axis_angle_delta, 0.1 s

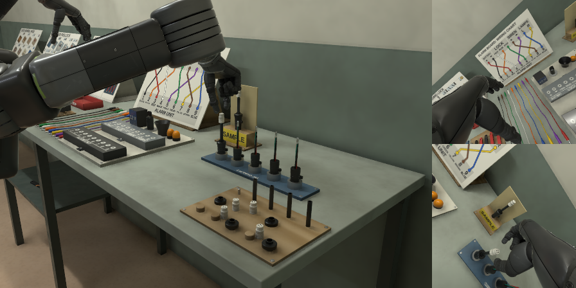R 588 -187 955, 3 -14 -99, 96 29 -1, 21, tips 15 22 124, 15 72 126, 6 43 74, -10 40 66, -22 39 60. L 439 362 1104, 0 0 -100, -100 0 0, 96, tips 15 12 123, 21 -106 124, 4 -106 125, -13 -107 122, -28 -104 102. Base. Camera -113 -926 1197, 64 70 -32, 74 -68 0

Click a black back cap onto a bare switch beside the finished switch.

right position: 0.0 -0.1 0.9; gripper: 2.1; thumb: 0.0 0.0 0.0; index: 0.0 0.0 0.0; middle: 0.0 0.0 0.0; ring: 0.0 0.0 0.0; little: 0.0 0.0 0.0
left position: 0.0 0.0 0.0
base: 0.0 0.0 0.0
